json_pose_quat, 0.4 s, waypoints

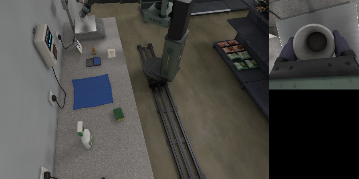R 715 527 1124, 49 41 -77, 64 -77 0, 79. Base. Camera -656 1751 2131, 31 -52 -80, -86 -51 0
{"arm": {"position": [0.715, 0.527, 1.124], "rotation": [0.115, -0.885, -0.320, -0.318], "gripper": 0.079}, "base": [0.000, 0.000, 0.000]}

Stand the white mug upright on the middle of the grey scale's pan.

{"arm": {"position": [0.715, 0.527, 1.097], "rotation": [0.116, -0.884, -0.320, -0.320], "gripper": 0.069}}
